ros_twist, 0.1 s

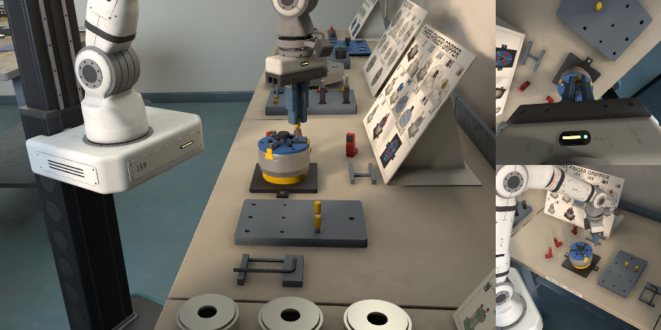R 512 63 162, 1 0 -100, -39 -92 0, 11. Base. Camera 981 -771 468, -53 75 -39, 83 56 -5

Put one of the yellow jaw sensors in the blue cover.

twist: {linear: {x: -0.045, y: 0.037, z: -0.075}, angular: {x: 0.00, y: 0.00, z: 0.00}}
gripper: {position: 0.000}
cmd_vel: {linear: {x: 0.000, y: 0.000}, angular: {z: 0.00}}
